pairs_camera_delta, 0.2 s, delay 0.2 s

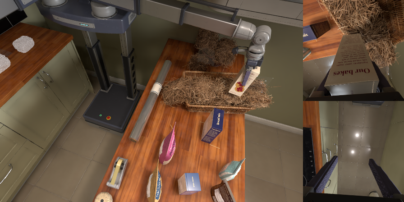R -837 33 683, -3 57 82, 95 28 -16, 80. L 486 -114 830, 16 64 75, 45 -72 52, 56. Camera 917, 3 -57 -82

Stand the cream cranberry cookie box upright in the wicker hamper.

R: position x=+0 y=+0 z=+0 | L: position x=+40 y=-121 z=+85 rotation rx=+0.6 ry=-10.6 rz=-16.1 grip=-2
